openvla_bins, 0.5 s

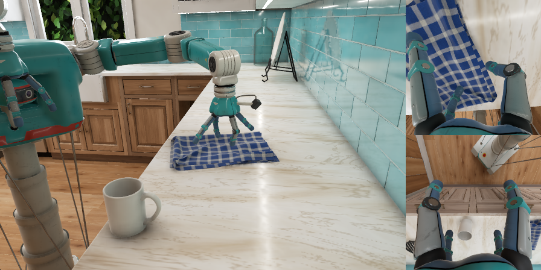R -396 -46 626, 3 93 36, 81 -23 53, 126, tips 0 -73 123, 72 0 123, 0 72 123, -72 0 123. L 64 9 864, 4 93 36, 48 30 -82, 60, tips 0 37 123, 95 0 109, 0 -36 123, -96 0 108. Camera 401, -3 -93 -36

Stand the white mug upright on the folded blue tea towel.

128 128 128 128 128 128 255 128 128 128 128 128 128 128 128 128 128 128 128 41 137 88 127 115 122 122 128 128 128 128 128 128 128 128 128 128 128 128
